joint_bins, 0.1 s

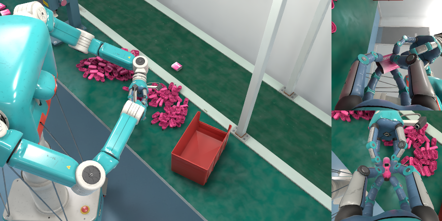R joints 60 21 -62 87 77 -54 110, 439 88 126, 1 67 -74, 72 -52 -46, 18, tips 0 -14 122, 16 0 123, 0 17 123, -17 0 123. L joints 23 33 -28 81 -60 66 -45, 439 118 99, 0 -98 -17, 71 -12 70, 21, tips 0 18 122, 19 0 123, 0 -17 123, -17 0 122. Torso joints 449. Camera 539 -938 1376, 1 64 -77, 100 2 3

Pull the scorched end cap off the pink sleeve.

128 127 128 126 128 129 127 6 128 128 128 128 128 128 128 128 128 128 128 128 128 128 128 129 128 127 129 12 128 128 128 128 128 128 128 128 128 128 128 128 128
